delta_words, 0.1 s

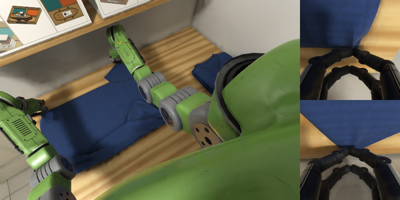R -196 668 635, -19 93 32, -86 0 -51, 0, tips 18 -7 146, 18 6 145, -18 7 146, -18 -6 146. L -558 671 294, -19 93 33, -86 0 -51, 0, tips 18 9 145, 18 -3 142, -18 -5 143, -18 5 142. Base. Camera 1509, 0 89 46, 100 0 0

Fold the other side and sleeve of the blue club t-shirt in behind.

R left 1 down 3 near 1 open 11t500492501i500510501m500509501r500491501 L right 0t500475485i500527482m500530480r500470480 B500500500
